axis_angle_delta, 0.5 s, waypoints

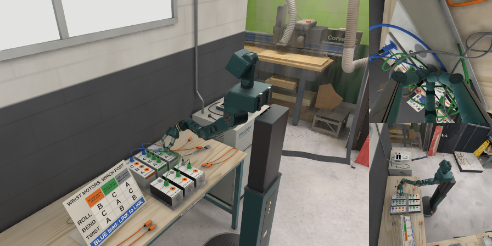R 617 -16 134, 1 67 -74, -89 -34 -32, 0, tips 0 -12 150, 1 0 145, -11 6 150. Base. Camera -559 1183 1252, 56 -67 -48, -78 -63 -2

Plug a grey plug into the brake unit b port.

position: 0.0 0.3 -0.6; rotation: -0.81 0.56 0.16 0.4; gripper: 0.0; thumb: 0.0 0.7 -0.3; index: 0.1 0.0 0.1; middle: 1.1 -0.6 -0.6
base: 0.0 0.0 0.0
